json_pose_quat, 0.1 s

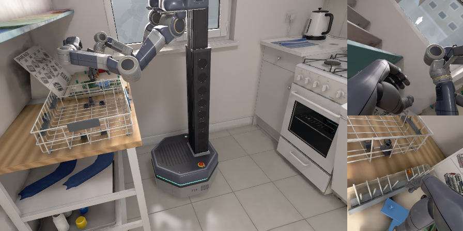R 484 -89 900, -20 1 -98, 79 60 -15, 96, tips 16 -11 123, 22 104 125, 6 99 126, -10 40 66, -21 39 59. L 554 -28 1088, -5 -82 -57, 3 57 -82, 21, tips 15 -29 124, 21 -65 125, 4 -65 125, -12 -65 121, -28 -67 109. Base. Camera 340 1257 1328, -19 -85 -50, -97 25 -6
{"right": {"position": [0.484, -0.089, 0.900], "rotation": [0.091, -0.447, -0.889, 0.041], "gripper": 0.096, "thumb": [0.016, -0.011, 0.123], "index": [0.022, 0.104, 0.125], "middle": [0.006, 0.099, 0.126], "ring": [-0.010, 0.040, 0.066], "little": [-0.021, 0.039, 0.059]}, "left": {"position": [0.554, -0.028, 1.088], "rotation": [0.013, -0.025, -0.885, 0.464], "gripper": 0.021, "thumb": [0.015, -0.029, 0.124], "index": [0.021, -0.065, 0.125], "middle": [0.004, -0.065, 0.125], "ring": [-0.012, -0.065, 0.121], "little": [-0.028, -0.067, 0.109]}, "base": [0.000, 0.000, 0.000]}

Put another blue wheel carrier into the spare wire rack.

{"right": {"index": [0.023, 0.105, 0.124], "middle": [0.006, 0.106, 0.125]}, "left": {"position": [0.554, -0.028, 1.087], "index": [0.021, -0.064, 0.126], "middle": [0.004, -0.065, 0.126], "ring": [-0.012, -0.066, 0.122], "little": [-0.028, -0.068, 0.109]}}
